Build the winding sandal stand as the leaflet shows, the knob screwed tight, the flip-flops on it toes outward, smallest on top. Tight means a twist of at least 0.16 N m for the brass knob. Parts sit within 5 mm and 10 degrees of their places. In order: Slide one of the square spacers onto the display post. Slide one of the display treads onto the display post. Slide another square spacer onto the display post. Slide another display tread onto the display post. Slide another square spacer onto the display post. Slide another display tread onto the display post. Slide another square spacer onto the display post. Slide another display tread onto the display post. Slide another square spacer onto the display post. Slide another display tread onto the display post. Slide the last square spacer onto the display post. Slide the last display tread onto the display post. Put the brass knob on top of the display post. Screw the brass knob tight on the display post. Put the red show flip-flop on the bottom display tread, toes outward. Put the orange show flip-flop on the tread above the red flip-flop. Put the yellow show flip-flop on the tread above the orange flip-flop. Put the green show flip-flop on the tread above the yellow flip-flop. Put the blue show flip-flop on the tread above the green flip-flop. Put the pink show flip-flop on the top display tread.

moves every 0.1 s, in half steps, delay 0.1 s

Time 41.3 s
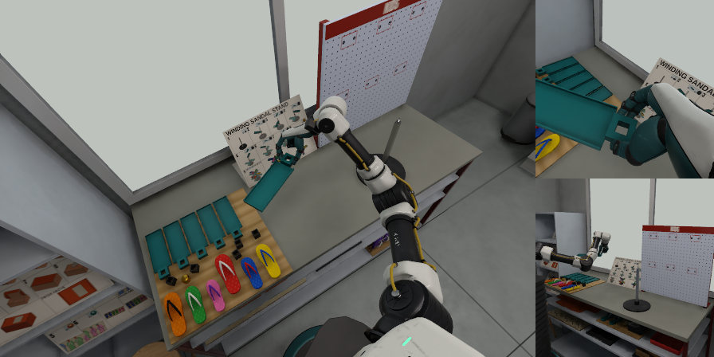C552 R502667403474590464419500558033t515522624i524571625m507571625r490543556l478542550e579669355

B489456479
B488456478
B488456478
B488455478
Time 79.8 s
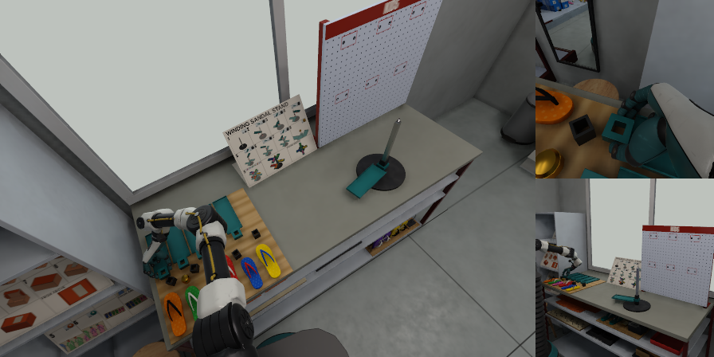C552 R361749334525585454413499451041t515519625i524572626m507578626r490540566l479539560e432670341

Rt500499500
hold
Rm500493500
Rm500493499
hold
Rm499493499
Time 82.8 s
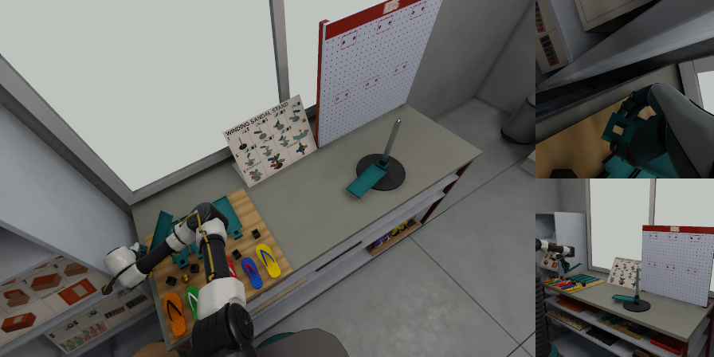C552 R352737339532594514419520555033t515521624i524570625m507570625r490542556l478542551e433668342

R509490457506538538500
R510486455500536537500
R511482448496536538500
R507474441492534539500
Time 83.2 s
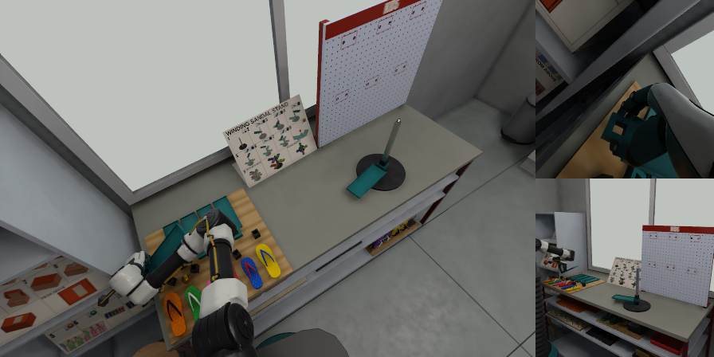C552 R353735330509599511435497576033t515521624i524570625m507570625r490542556l478542551e438676341

R504468436486532538500
R501460432482528537500
R496452429479526535500
R494446428476526532500
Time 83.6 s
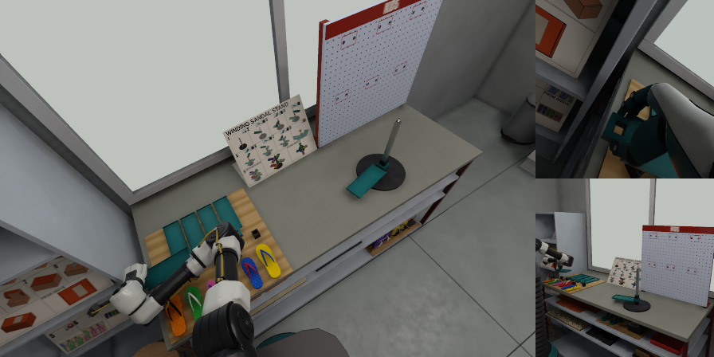C552 R352727314478598499458492591033t516521624i524570625m507570625r490542556l478542551e442692333

R491444432476522530500
R492450446481516523500
R496464462485512516500
R497478478
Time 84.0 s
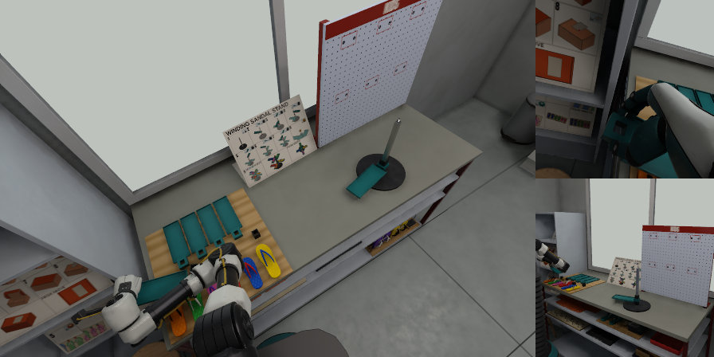C552 R350717303462592490471499596033t516521624i524570625m507570625r490542556l478542551e441702324

R498492492498502502500
R500496498
R502498498
hold
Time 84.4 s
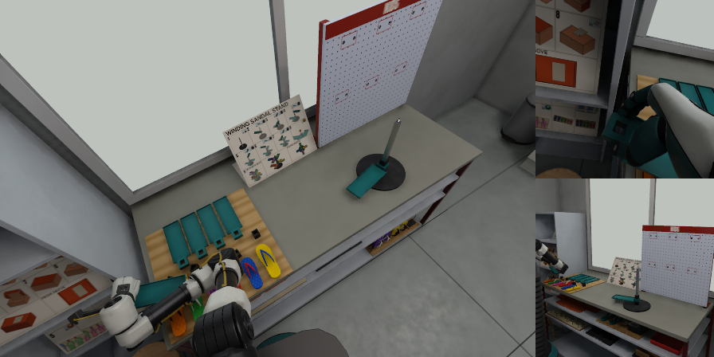C552 R349716302459591489473500596033t516521624i524570625m507570625r490542556l478542551e440705321

hold
R499498494
hold
hold
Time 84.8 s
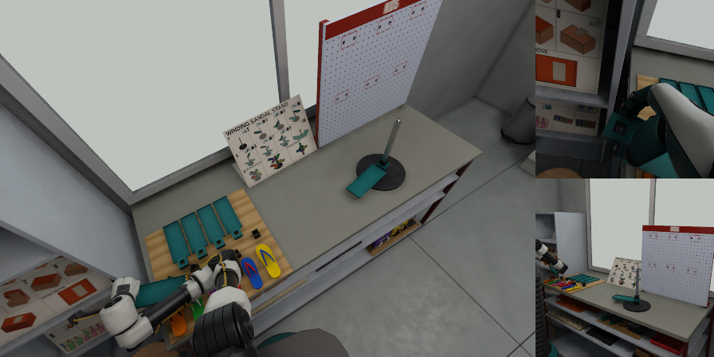C552 R349716301459591488473500596033t516521624i524570625m507570625r490542556l478542551e440706320

R499496496
hold
hold
B499500498
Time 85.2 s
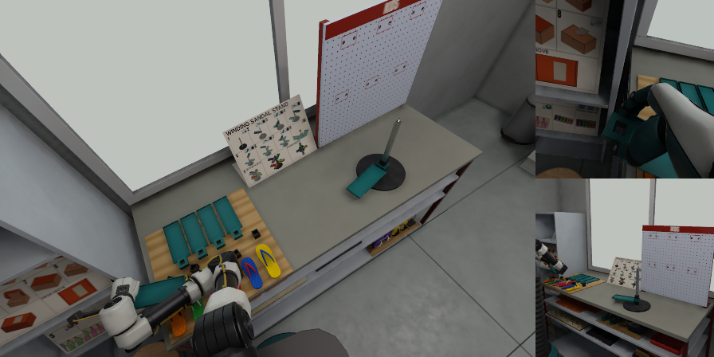C552 R349716301459591489473500596033t516521624i524570625m507570625r490542556l478542551e439707319

B496499493
B490498484
B485497474
B479495465
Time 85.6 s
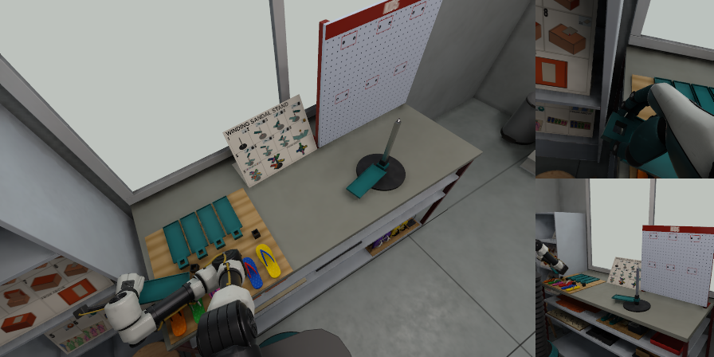C552 R354717307459591490476500597033t516521624i524570625m507570625r490542556l478542551e443707321

B474494457
R504496499 B470494448
B466494442
B462493436
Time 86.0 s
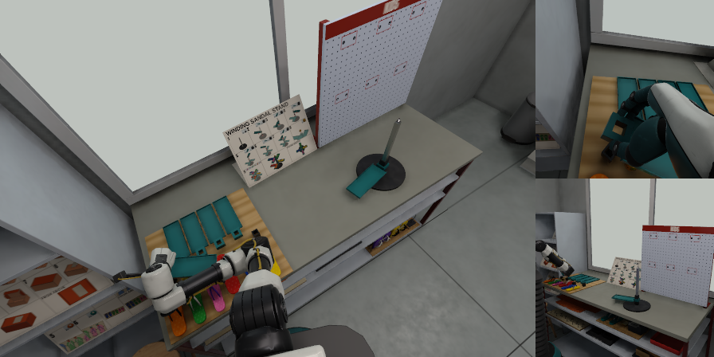C552 R377716330458591496490500599033t516521624i524570625m507570625r490542556l478542551e466706331

B459493430
B457493426
B454493422
B454492421
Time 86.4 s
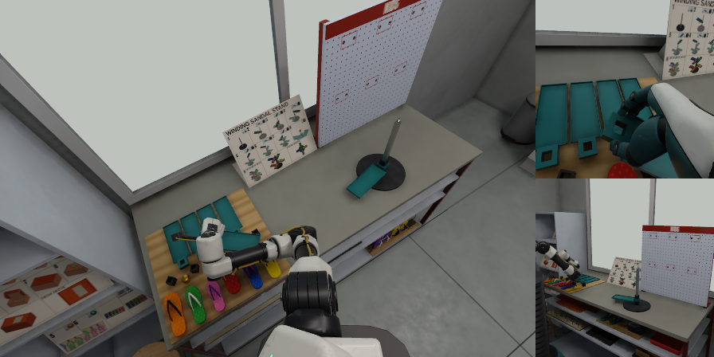C552 R419716358458591505512500599033t516521624i524570625m507570625r490542556l478542551e504707339

B453492419
B453492420
B453492420
B455493423
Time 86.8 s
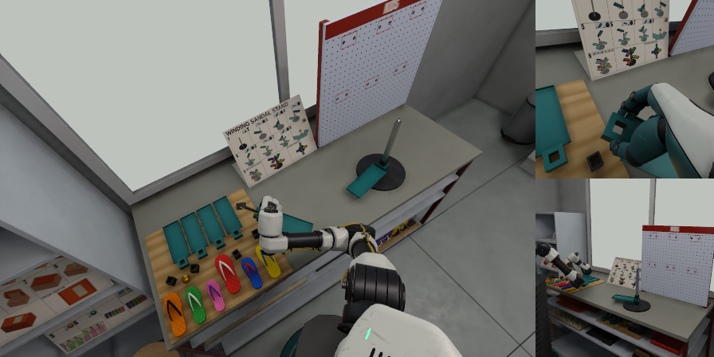C552 R472716378461591515536500593033t516521624i524570625m507570625r490542556l478542551e549707338

B456493426
B459493431
B463493437
B467494443
